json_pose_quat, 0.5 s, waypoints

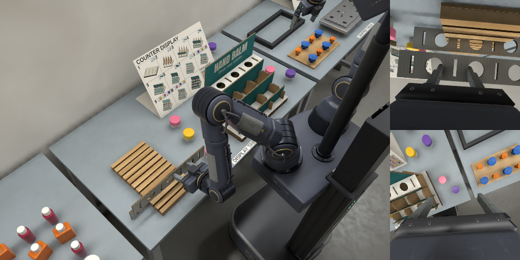R 435 -335 329, 20 -3 -98, -15 -99 0, 110. L 250 492 122, 89 13 -44, -15 99 0, 58. Base. Camera -310 854 1183, 50 -38 -78, -61 -79 0
{"right": {"position": [0.435, -0.335, 0.329], "rotation": [0.007, 0.992, -0.073, 0.100], "gripper": 0.110}, "left": {"position": [0.250, 0.492, 0.122], "rotation": [0.530, -0.063, 0.845, 0.037], "gripper": 0.058}, "base": [0.000, 0.000, 0.000]}

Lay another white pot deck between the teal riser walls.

{"right": {"position": [0.434, -0.336, 0.329]}, "left": {"position": [0.231, 0.438, 0.201], "rotation": [0.418, 0.173, 0.890, -0.060], "gripper": 0.048}}
